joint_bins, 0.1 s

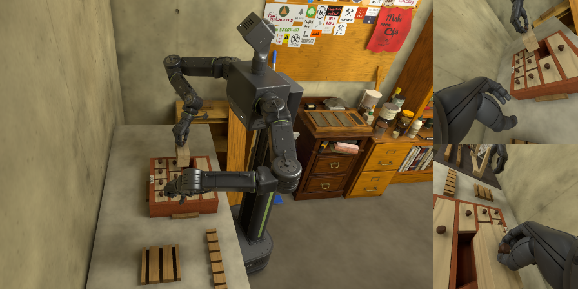R joints 81 42 -103 138 35 -67 76, 371 -32 207, -3 4 -100, 84 55 0, 7, tips 13 30 103, 20 51 105, 5 48 104, -8 36 47, -18 35 43. L joints 69 71 -76 94 113 -61 -57, 493 312 231, 0 0 -100, -34 94 0, 30, tips 12 -18 104, 20 -60 105, 5 -61 105, -9 -34 56, -18 -33 50. Torso joints 869. Base. Camera 698 1030 1068, -34 -72 -61, -93 36 9

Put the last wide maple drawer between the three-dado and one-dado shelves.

125 121 125 125 121 126 135 0 128 128 128 128 128 128 128 128 128 128 128 128 128 128 128 128 128 128 128 128 128 128 95 128 128 128 128 128 128 128 128 128 128 128 128 128 128 128 128 128 128 128
